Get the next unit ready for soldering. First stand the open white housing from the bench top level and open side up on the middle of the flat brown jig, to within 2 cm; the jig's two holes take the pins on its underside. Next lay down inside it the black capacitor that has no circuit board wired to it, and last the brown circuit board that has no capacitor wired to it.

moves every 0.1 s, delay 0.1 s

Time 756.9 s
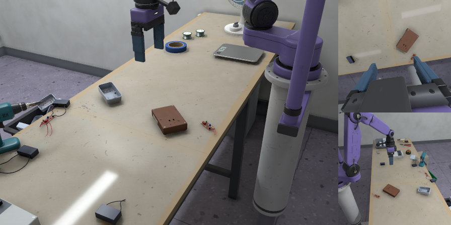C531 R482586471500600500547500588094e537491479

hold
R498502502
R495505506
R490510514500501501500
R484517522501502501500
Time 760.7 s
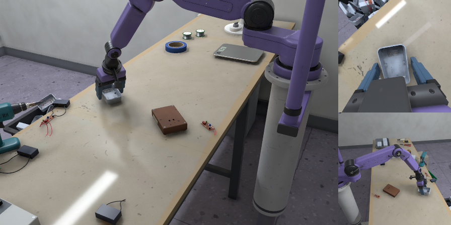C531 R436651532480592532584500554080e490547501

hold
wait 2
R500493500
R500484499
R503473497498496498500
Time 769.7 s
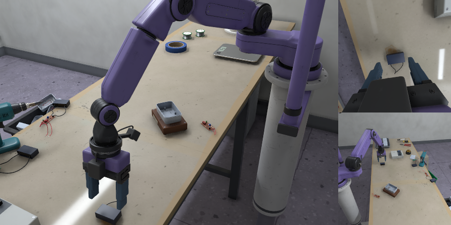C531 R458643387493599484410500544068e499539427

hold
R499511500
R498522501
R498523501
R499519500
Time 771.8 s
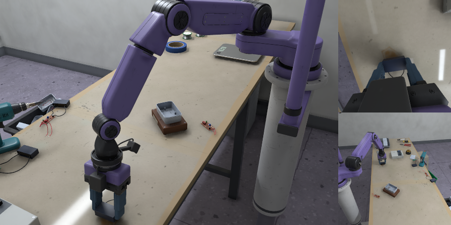C531 R457651387492598484410500544054e497546425

R505459517502504499500
R510463528502506498500
R514475540503509498500
R517488548505511497500
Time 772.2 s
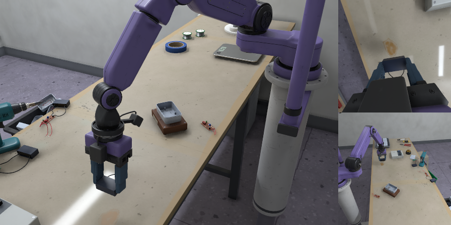C531 R460634394493599486412500548054e501530432

R518496551506512496500e508484526
R518500552506513496500
R518501553505514495500
R519500552505514495500
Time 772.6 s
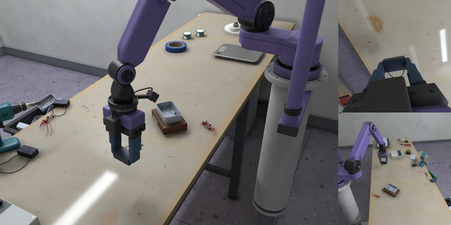C531 R467631416496600495423500564054e505521443

R519500551505513495500
R518500551504513495500
R518500551504514495500
R519500552504514494500
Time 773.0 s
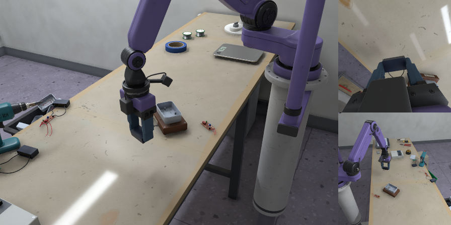C531 R476631439503600502438500578054e506517454

R519500551504513494500
R519500550504512495500
R519500550503511495500
R518501550502509496500
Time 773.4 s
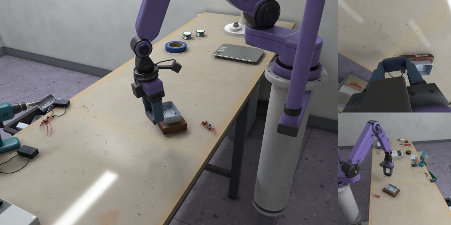C531 R485631462512599506455500589054e507514467

R516504546501506497500
R514508540501504498500e504505528
R510510526501502499500
R505510512
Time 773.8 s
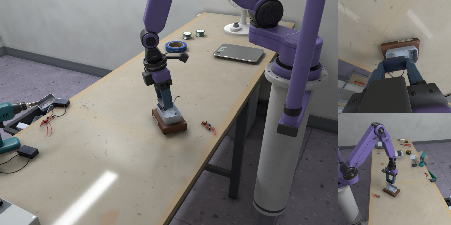C531 R492633482518598506465500594054e509515481

R501506505
hold
hold
hold
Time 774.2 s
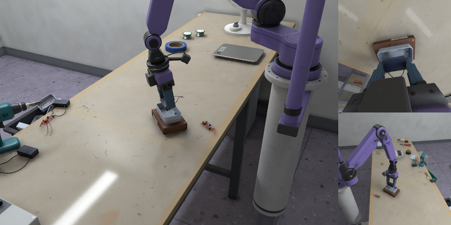C531 R493635486518598506465500594054e508517484

R500504499
R500508499500500501500
R500511500
R501512500
R500512500
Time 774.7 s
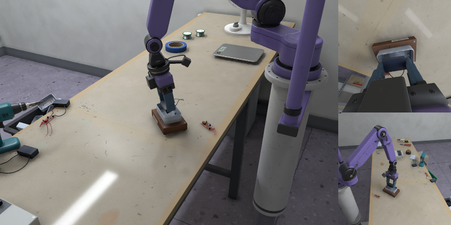C531 R493639486517598507465500594054e506519483

R500511500
R500508500
R500506500500500500514
R500503500500500500504
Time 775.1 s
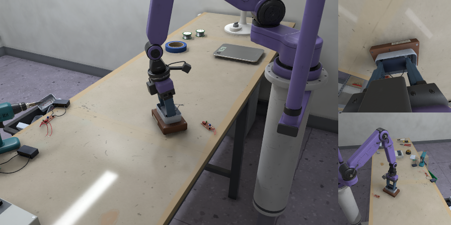C531 R493643486517598506465500594054e503523483

hold
hold
hold
hold
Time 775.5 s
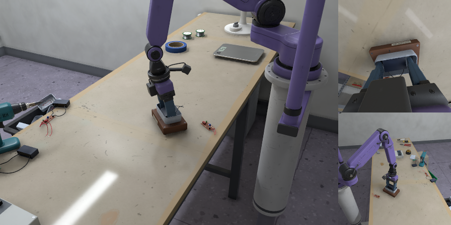C531 R493644486517598507465500594059e503523483

R500500500499500500500
R500498500496501498500
R500496500492502497500
R499496499489502496500
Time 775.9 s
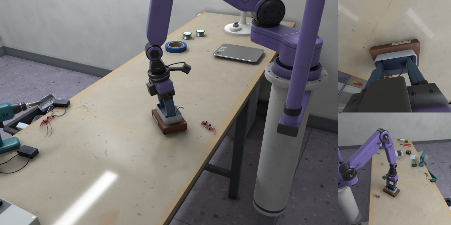C531 R494644486518598504466503594058e503523484

R499496499488502495500
R501497496492502497500
R502499494
R502500494
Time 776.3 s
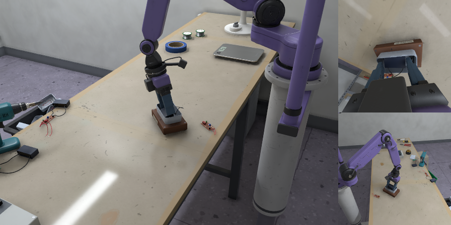C531 R493642485523597488469519593058e503524490

R502500495
hold
hold
hold
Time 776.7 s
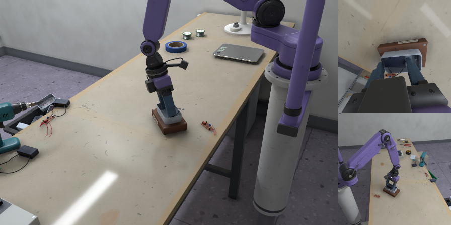C531 R494642483523597488470519593058e503523489

R500493500
R501486500500500501503
R505481499503503505500
R510480498505506509495
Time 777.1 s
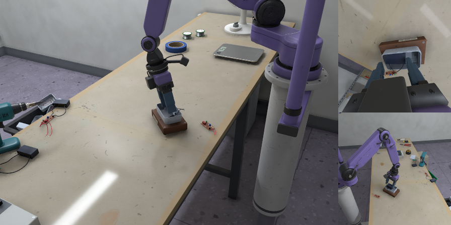C531 R494638483521597489470518594058e505521489

R513486497506510510500
R513493497506513509500
R513497498507514508500
R515497497506516507500
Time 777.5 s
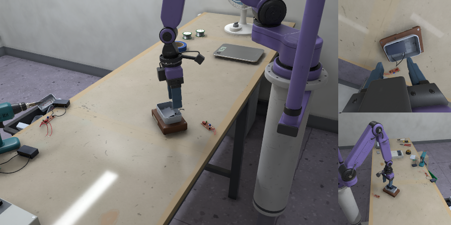C531 R500633482506600496484505599053e513511485

R523497494503525504500
R530499492501533501494
R530501492500533500500
R526501493500529500500
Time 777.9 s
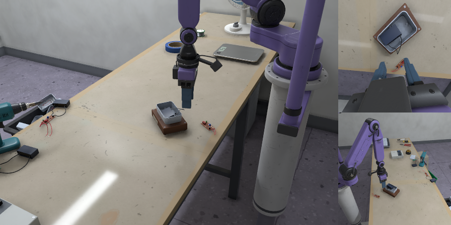C531 R511632479500600500524500597047e516508480

R526502493500529500500
R526506494500530500500
R525508493499530499495
R518508495500522500500
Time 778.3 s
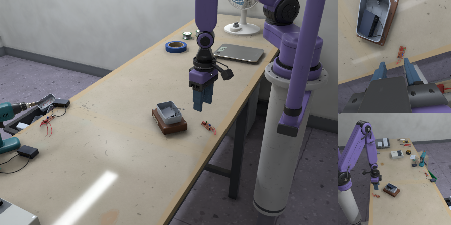C531 R522634476500600501565500576042e527509477

R510507497500512500500
R506506498499506500500
R505507498499505500500
R505507498499505500500e492506496
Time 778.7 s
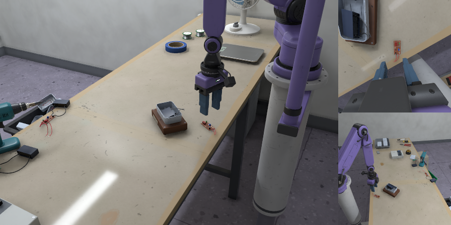C531 R527637475500600501578499562042e532512476

R505507499499505500500e490506497
R505507499498506501500e490506497
R506508498498507501500e490508496
R505509499500506500500e490509494
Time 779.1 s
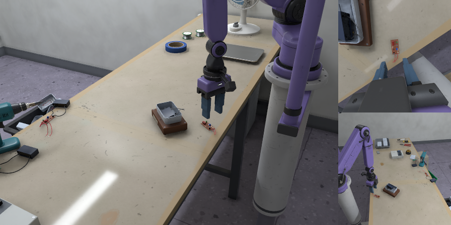C531 R529640474500600500583500555042e529515474

R503512499500504500500e486513493
R502511499500502500500e486512494
R501506500
hold
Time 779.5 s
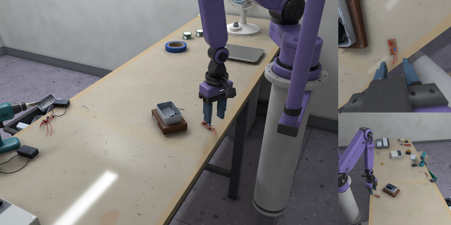C531 R530645474500600500586500551042e524520471

hold
R500510499e490512496
R500521499e480524491
R500522500
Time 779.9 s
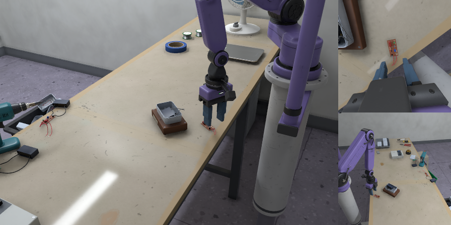C531 R530648473500600500586500551042e521523470

R500518500
R500513500500501500500
R500508500
hold
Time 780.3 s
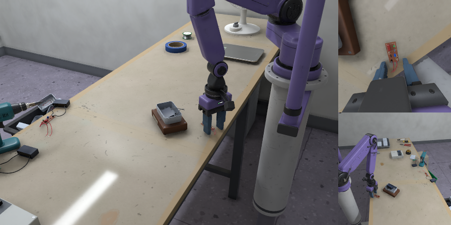C531 R530655473500600500586500550042e516532468

R500501500
hold
R500500500500500500476
hold
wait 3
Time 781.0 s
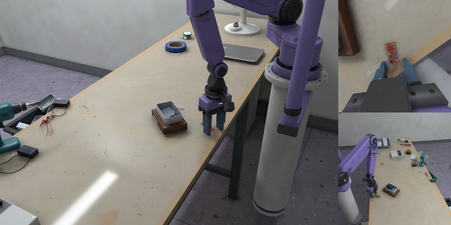C531 R530656473500600500586500550033e516533468

hold
hold
R500500500500500500492
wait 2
R500493500
R500485500500499500500
R499472500500496500500
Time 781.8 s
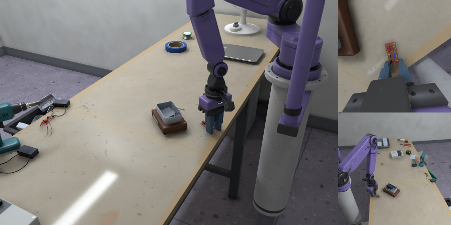C531 R530655473500600500586500550023e516532468

R497460501500491500500
R491456505500480500500
R485458509500470500500
R479467512500467499500e526468526
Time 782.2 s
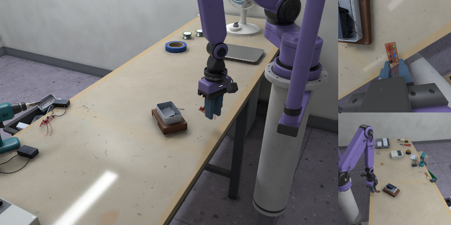C531 R528639474500600500577501564023e524514473

R474477514501467499500e520481523
R477487513499473497500e503492518
R482495511497480495500e492499514
R484498509497482494500
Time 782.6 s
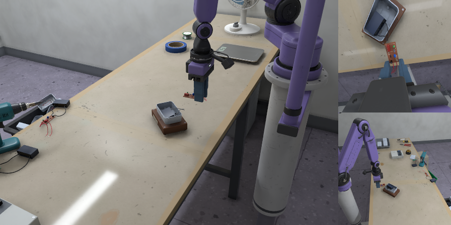C531 R519628480502600499540500592023e531505483

R485499509497483492500
R485499510496481484500
R485499512496478475500
R485498514498478470500
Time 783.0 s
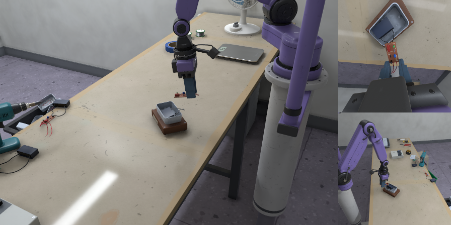C531 R512627484519598496513501599023e525508488

R483498516500478471500
R478501518501479478500
R473505520502482486500
R478509515502489493500
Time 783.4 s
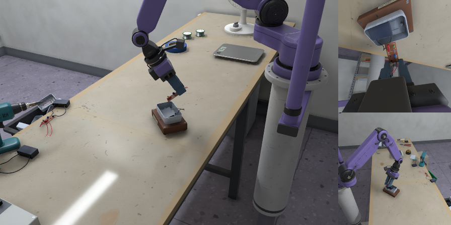C531 R503627491557582507480505598023e506522488

R487510508501495498500
R495507503
hold
hold
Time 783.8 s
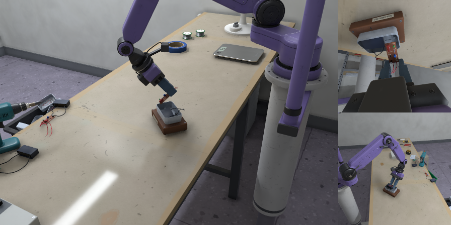C531 R497630496561578515470505595023e500530487

hold
R500503500500499500500
R499507500500499499500
R499511500
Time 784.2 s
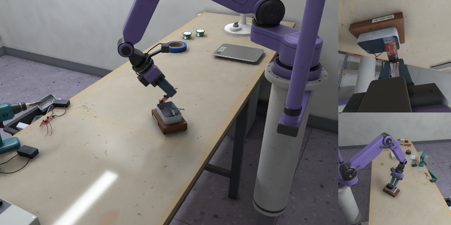C531 R497631496561578515470505595023e500530487

R500513500
R500512500
R500511501
R500509501
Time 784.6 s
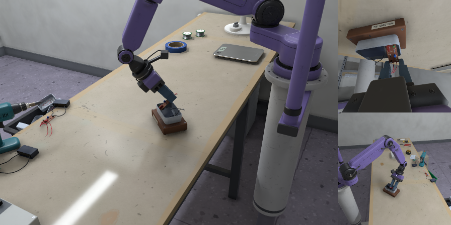C531 R497637496561578515470505595023e497534487

R500506500500500500515
R500503499500500500507
hold
R500500500
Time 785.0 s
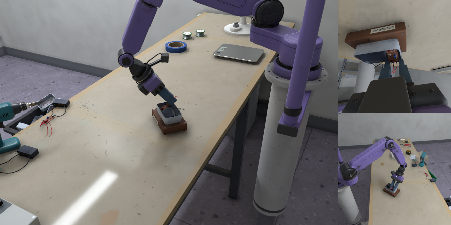C531 R497639496561578515470505595023e496536487

hold
hold
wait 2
R500496500
R500490500500500501515
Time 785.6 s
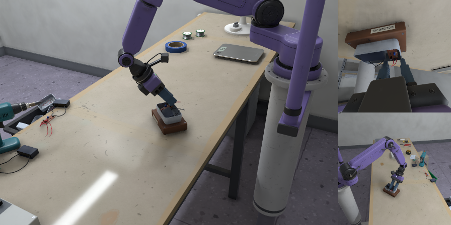C531 R497639496561578515470505595030e496536487

R500481499499500504500
R501474499497500509540e524469504
R504472497496500515500
R507474494495501519526
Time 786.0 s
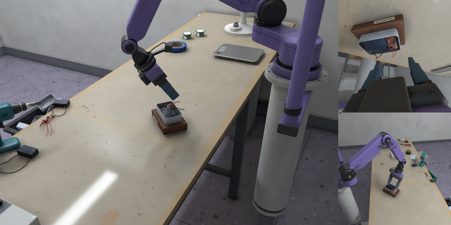C531 R497629495553584513469505595070e502528488

R511476492495501519500
R513479492496501517500
R511485494497500511500
R508491497499500504500
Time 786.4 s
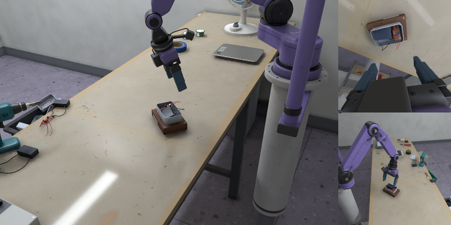C531 R502619492528596507469502595094e521509489

R504496498
hold
R501500500
hold
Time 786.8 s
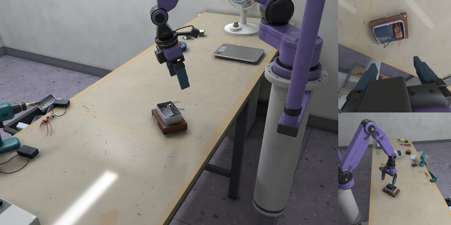C531 R503618491526596507469502595094e525506489

hold
hold
hold
hold
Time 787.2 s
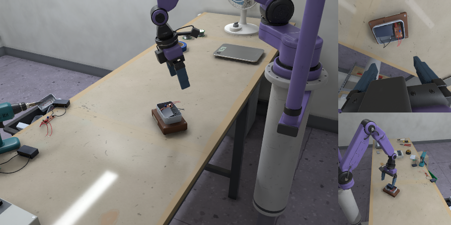C531 R504618491526596507469502595094e525506489

hold
hold
hold
hold
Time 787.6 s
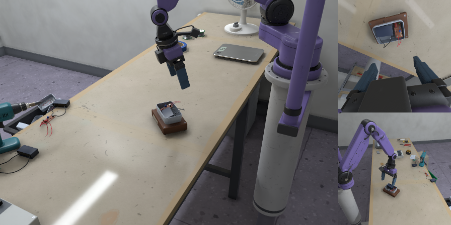C531 R504618491526596507469502595094e525506489

done
